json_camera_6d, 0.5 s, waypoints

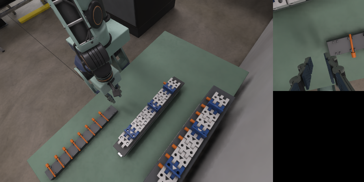R -100 26 675, 9 46 88, -66 69 -30, 30. Base. Camera 708, -8 -47 -88
{"arm": {"position": [-0.100, 0.026, 0.675], "rotation": [0.750, 0.554, -0.362, -0.656, 0.693, -0.298], "gripper": 0.030}, "base": [0.000, 0.000, 0.000]}

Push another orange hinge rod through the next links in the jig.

{"arm": {"position": [-0.192, 0.084, 0.683], "rotation": [0.751, 0.555, -0.357, -0.656, 0.689, -0.308], "gripper": 0.030}, "base": [0.000, 0.000, 0.000]}
